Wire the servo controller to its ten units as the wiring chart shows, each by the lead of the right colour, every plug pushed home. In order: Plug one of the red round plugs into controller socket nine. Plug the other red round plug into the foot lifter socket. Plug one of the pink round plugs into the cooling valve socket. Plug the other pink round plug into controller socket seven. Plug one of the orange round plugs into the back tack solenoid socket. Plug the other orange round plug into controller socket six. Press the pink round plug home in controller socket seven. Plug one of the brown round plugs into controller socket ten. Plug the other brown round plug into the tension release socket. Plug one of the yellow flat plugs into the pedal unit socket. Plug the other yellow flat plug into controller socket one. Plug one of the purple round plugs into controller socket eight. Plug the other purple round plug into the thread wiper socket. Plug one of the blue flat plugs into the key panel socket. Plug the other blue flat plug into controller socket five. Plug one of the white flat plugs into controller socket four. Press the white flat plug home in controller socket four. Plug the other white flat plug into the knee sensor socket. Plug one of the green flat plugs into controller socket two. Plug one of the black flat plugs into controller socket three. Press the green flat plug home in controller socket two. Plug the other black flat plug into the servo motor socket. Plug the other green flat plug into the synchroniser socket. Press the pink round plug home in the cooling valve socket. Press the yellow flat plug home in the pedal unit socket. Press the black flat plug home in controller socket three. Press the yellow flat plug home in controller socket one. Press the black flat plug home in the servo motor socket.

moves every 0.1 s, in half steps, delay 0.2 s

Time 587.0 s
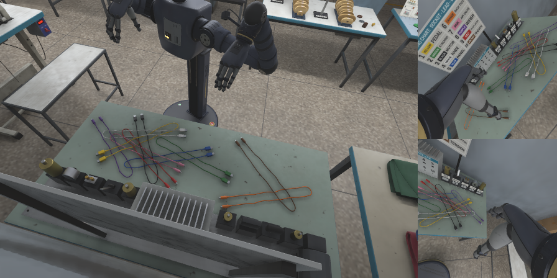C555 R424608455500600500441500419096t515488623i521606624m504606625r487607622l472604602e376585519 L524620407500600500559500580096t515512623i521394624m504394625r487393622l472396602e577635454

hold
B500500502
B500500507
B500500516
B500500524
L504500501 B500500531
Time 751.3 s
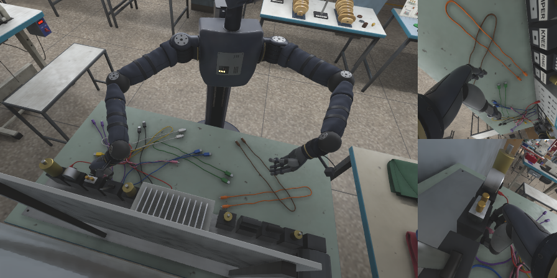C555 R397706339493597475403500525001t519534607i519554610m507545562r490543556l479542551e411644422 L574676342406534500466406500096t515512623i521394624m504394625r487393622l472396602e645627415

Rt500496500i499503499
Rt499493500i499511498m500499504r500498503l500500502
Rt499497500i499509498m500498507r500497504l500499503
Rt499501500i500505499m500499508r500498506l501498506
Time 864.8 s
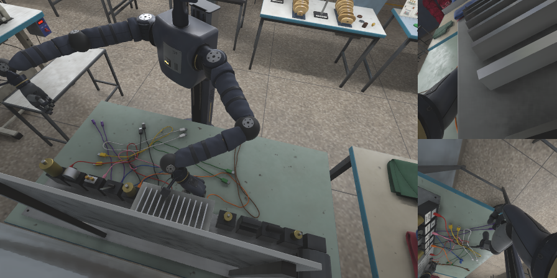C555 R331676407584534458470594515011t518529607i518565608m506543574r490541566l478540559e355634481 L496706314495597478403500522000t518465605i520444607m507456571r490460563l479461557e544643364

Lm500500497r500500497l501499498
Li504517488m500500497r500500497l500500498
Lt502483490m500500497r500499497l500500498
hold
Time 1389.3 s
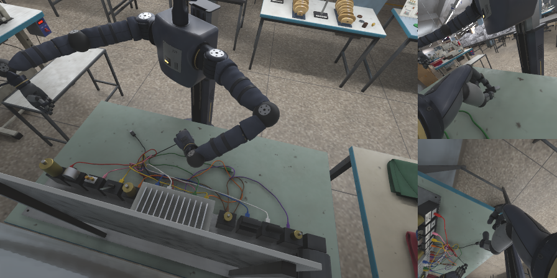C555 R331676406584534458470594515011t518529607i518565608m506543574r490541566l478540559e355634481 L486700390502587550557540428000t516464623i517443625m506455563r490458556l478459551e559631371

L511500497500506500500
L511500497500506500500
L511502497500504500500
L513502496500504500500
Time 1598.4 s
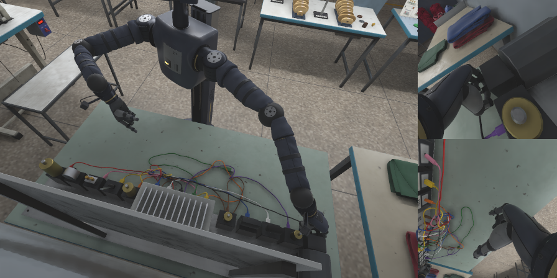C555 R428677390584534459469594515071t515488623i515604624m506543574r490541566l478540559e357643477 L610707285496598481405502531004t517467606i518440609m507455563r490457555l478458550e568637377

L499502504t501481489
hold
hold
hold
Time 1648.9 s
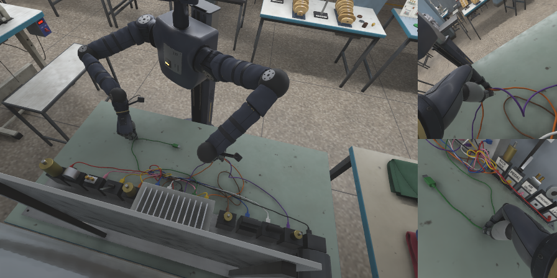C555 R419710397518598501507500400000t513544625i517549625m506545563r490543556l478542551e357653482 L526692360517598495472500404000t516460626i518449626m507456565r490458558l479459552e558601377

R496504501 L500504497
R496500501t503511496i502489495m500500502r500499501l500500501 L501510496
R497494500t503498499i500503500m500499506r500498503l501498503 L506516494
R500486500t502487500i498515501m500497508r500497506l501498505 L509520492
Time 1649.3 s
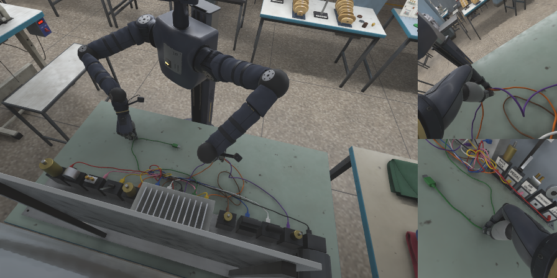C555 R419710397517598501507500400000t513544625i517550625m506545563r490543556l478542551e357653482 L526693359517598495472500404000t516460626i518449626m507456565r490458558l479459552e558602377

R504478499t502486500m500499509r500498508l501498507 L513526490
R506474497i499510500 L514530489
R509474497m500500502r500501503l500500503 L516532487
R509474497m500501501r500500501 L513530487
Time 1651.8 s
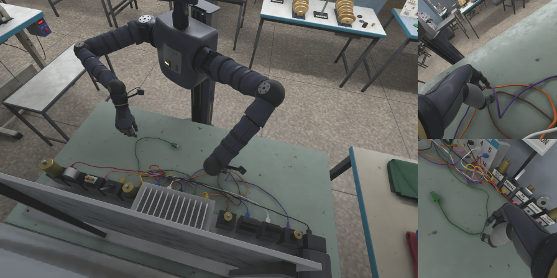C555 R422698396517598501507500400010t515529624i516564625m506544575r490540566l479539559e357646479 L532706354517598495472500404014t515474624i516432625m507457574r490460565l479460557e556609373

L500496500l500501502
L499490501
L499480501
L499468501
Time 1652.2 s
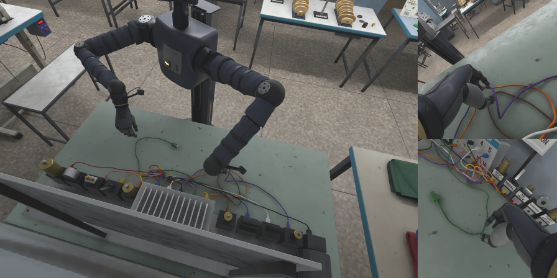C555 R422698396517598502507500400010t515529624i516564625m506544575r490540566l479539559e357646479 L532705354517598495472500404014t515474624i516432625m507457574r490460566l478461560e557608373

L500456506
L500448508
L503444511
L506450511
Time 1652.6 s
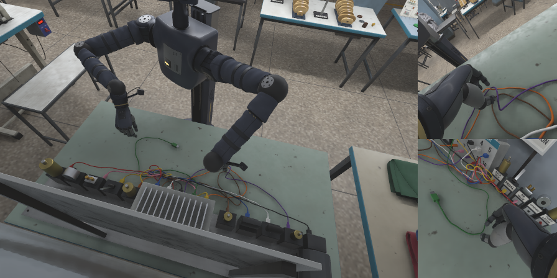C555 R422698396517598502507500400010t515529624i516564625m506544575r490540566l479539559e357646479 L532696355516599495472500404014t515474624i516432625m507457574r490460566l478461560e559604377

L506458511
L503472509
hold
L500498500
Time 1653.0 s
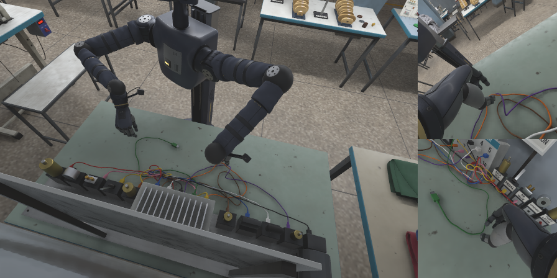C555 R422698396517598501507500400010t515529624i516564625m506544575r490540566l479539559e357646479 L533687357516599495472500404014t515474624i516432625m507457574r490460566l478461560e562599381

hold
hold
B500500503
B500500513
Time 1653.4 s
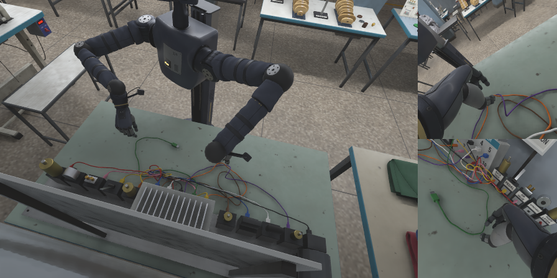C555 R422698396517598502507500400010t515529624i516564625m506544575r490540566l479539559e357646479 L533687357517598495472500404014t515474624i516432625m507457574r490460566l478461560e562599381

B500500527
L504500501 B500500541
R504500499 B500500552
B500500562
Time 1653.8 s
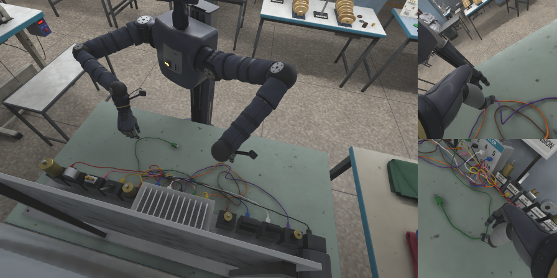C555 R429698392517598503514500401010t515529624i516564625m506544575r490540566l479539559e358646470 L542687361517598497479500402014t515474624i516432625m507457574r490460566l478461560e569599387

L501500501 B500500569
R500498500 L501500501 B500500574
B500500576
B500500575
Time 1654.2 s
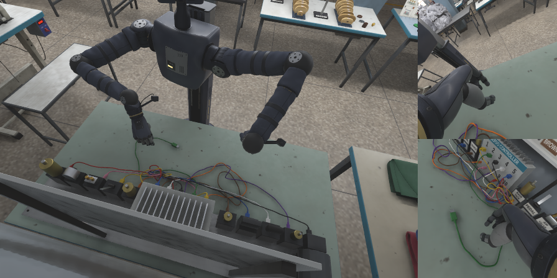C555 R450698382516598506533500406010t515529624i516564625m506544575r490540566l479539559e365646445 L567687375517598500499500400014t515474624i516432625m507457574r490460566l478461560e588599406

B500500571
R500500500 B500500564
B500500556
B500500545
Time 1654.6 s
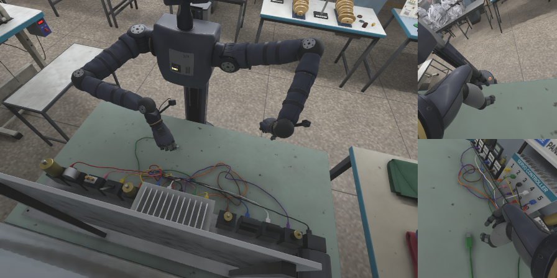C555 R474698377515598509552500415010t515529624i516564625m506544575r490540566l479539559e377646421 L590687395517599504520500402014t515474624i516432625m507457574r490460566l478461560e604599430

R497500500 B499500532
L497500497 B499500517
R496500501
L496498499
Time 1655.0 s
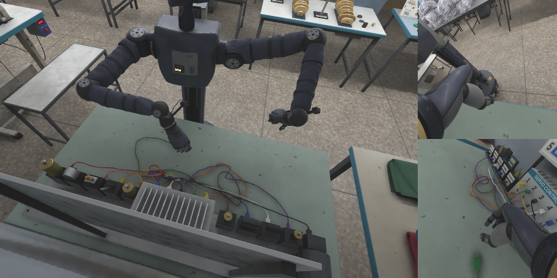C555 R485698377513599511561500421010t515529624i516564625m506544575r490540566l479539559e385646410 L599687406516599505530500405014t515474624i516432625m507457574r490460566l478461560e609599442

hold
hold
hold
hold
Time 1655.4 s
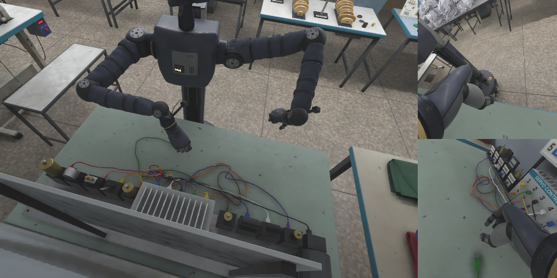C555 R485698377514598511561500421010t515529624i516564625m506544575r490540566l479539559e384646411 L598687406517598505530500405014t515474624i516432625m507457574r490460566l478461560e609599442

Rt500496501i499505501
Rt500485502i499518502
Rt500471501i499531501
Rt500466498i500533497
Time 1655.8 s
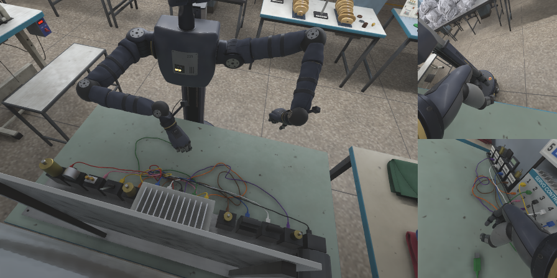C555 R485698377514598511561500420019t515524626i515571627m506544575r490540566l479539559e384646411 L598687406517598505530500404014t515474624i516432625m507457574r490460566l478461560e609599442

Rt501474496i501522496
hold
hold
Rt500498500
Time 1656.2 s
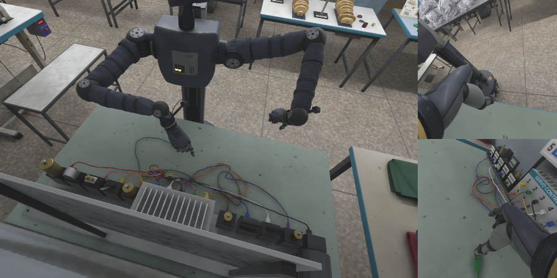C555 R485698377514598511561500420069t515490623i515604624m506544575r490540566l479539559e384646411 L598687406517598505530500404014t515474624i516432625m507457574r490460566l478461560e609599442

hold
hold
R499500501500504500500t500508502i500497501 L496498499497504503500t500504500i500496500
R496502501500508500500t500516501i500489501 L492498494496508504500t500513500i500488500
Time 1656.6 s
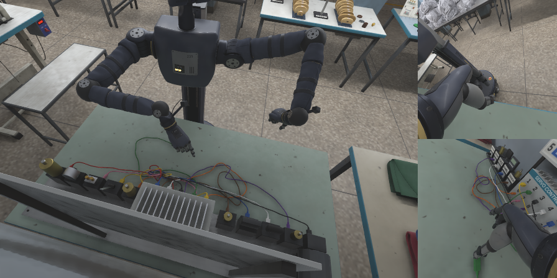C555 R485698377514598511561500421072t515488623i515605624m506544575r490540566l479539559e384646411 L598687406517598505530500404014t515474624i516432625m507457574r490460566l478461560e609599442

R493504504500512500500t500515499i500489501 L489496491493512507500t500520500i499480500
R490506504500514497500t500510496i500488497 L486496489490516510500t500525500i499476500
R489506508500518497500t500509490i500487488 L480494486487522513500t500525499i500477499
R487506510499522499500t500511484i500486483 L476492484486524514500t500518498i501485499
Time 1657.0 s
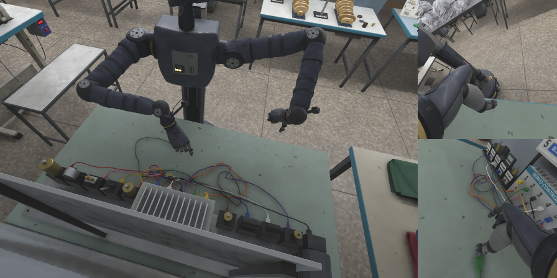C555 R484699378515598510554500416048t516505623i515592625m506544575r490540566l479539559e383647412 L596686404512599499522497402045t515494625i515411626m507457574r490460566l478461560e610599444

R489508508500524500500t501510487i501490487 L476492481484526515500i500491498
R489508508501524499500t501511492i502490494 L476494481484526515500i500497499
R489508508500524497500t501510498i501490499 L475494480484526515500
R486508508500524497500t500505499i500495500 L476494481484526515500i500497499
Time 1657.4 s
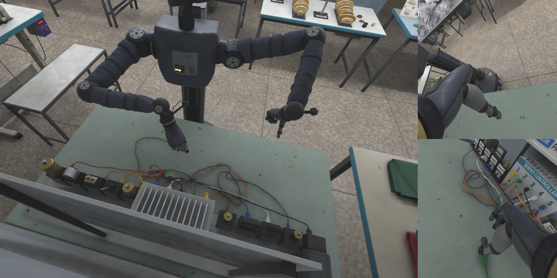C555 R481700380518598507539500408026t517518607i516575608m506544575r490540566l479539559e383651413 L590685400499599487504487401070t515512623i515397625m507457574r490460566l478461560e611601447

R486508511501522499500i500496500 L476494481484526515500
R487508510500522500500 L476494481484524515500
R487508510500524500500t500501500 L476494481484524515500
R489508508500524497500t501503500 L475496480484526515500
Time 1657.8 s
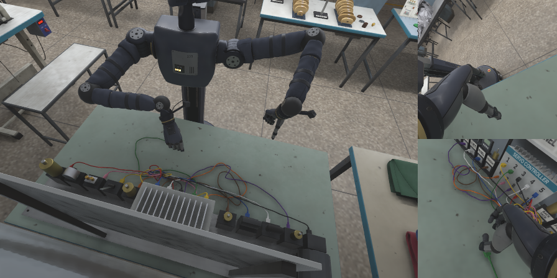C555 R478702381520598504523499403017t517524606i517568608m506544575r490540566l479539559e382654414 L584683395485596477487475404071t515512623i515396624m507457574r490460566l478461560e613603449

R489508508500522497500t500500499i500498499m500500499 L475496480486526514500
R486508508500524500500t500503499i501495498m500500498r500500498l500500499 L476496479486526514500
R487508510500524500500t500501500i500499500m500499500r501500500l500500501 L477496480484526515500
R489508511501522499500t500504499i500498499m500500499r500500499l500500499 L476496481484526515500
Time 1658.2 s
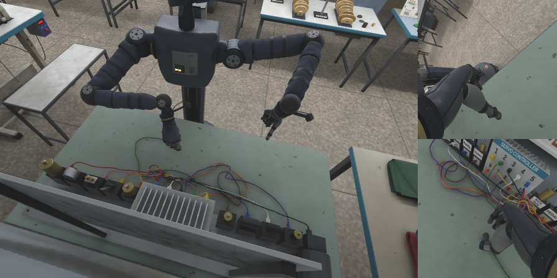C555 R475703383522598500505499400014t517526606i518565607m506544574r490540566l479539559e382657415 L579682391470591471473463411071t515512623i515395624m507457574r490460566l478461560e615607451

R487508510501522499500t500501501i499502501m500500501r500500501l500500501 L475496483484524515500
R486508508499524499500 L475496480484526515500
R487508510499524499500 L476496479484526515500
R489508508501524499500i500501500 L478496477484526515500
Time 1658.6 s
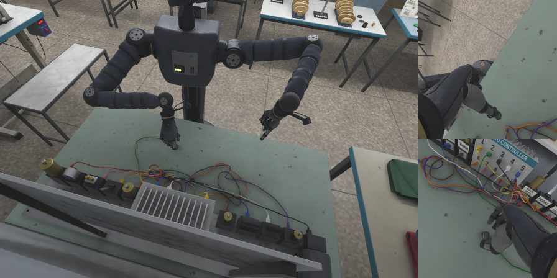C555 R473705385523597496488499401012t517528606i517566608m506544574r490540566l479539560e384661416 L573681386454583469462449423071t515512623i515395624m507457574r490460566l478461560e616612452

R489508508501524499500 L479496479484524515500
R489508511501524499500 L477496480484524515500
R489508511499522499500e510504496 L476496479484526515500
R487508510499522499500e509490489 L475498477484526515500e503522492
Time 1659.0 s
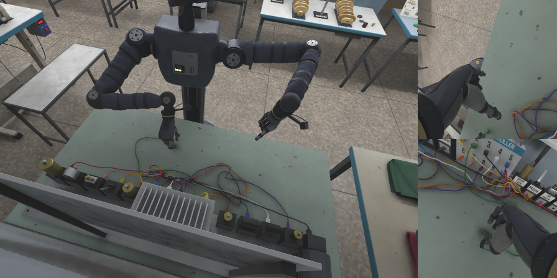C555 R470707387523597493470500405012t517528607i517566608m506544574r490540566l479539560e386664416 L567680382439573470455436437071t515512623i515395624m507457574r490460566l478461560e618618452

R490508507501520499500e509486489 L475500477486526514500e500514489
R491504506501516499500e509490492 L476498476486526514500
R493504504500512500500e507492493 L476496476484524515500
R496504504500508500500e506490492 L473496476484524515500
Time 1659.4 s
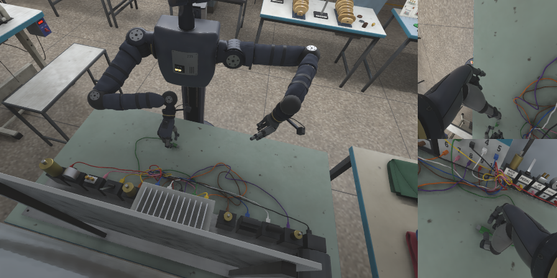C555 R468708388523597489457500410012t517528607i517567608m506544574r490540566l479539560e387662414 L562679377426563476452425454071t515512623i515395624m507457574r490460566l478461560e618622450

L473494476483526514500
L473496476484526515500
L475496477484524515500
L476496479484524515500
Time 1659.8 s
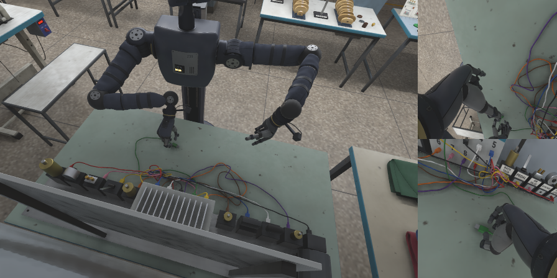C555 R468709389523597488453500412012t517528607i517567608m506544574r490540566l479539560e388661413 L556678372416551484454416472071t515512623i515395624m507457574r490460566l478461560e616618446

L475494477484526515500
L475494477484526515500
L477496480486522514500
L483498483489516511500
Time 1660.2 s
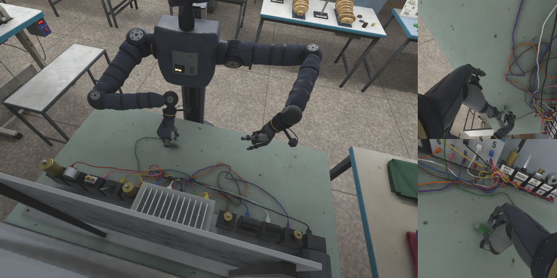C555 R468709389523597488453500412012t517528607i517567608m506544574r490540566l479539560e388661413 L550676368408540496460409491071t515512623i515395624m507457574r490460566l478461560e614615440

L487498487491512508500
L492498491494508506500
L496498496497504503500
hold
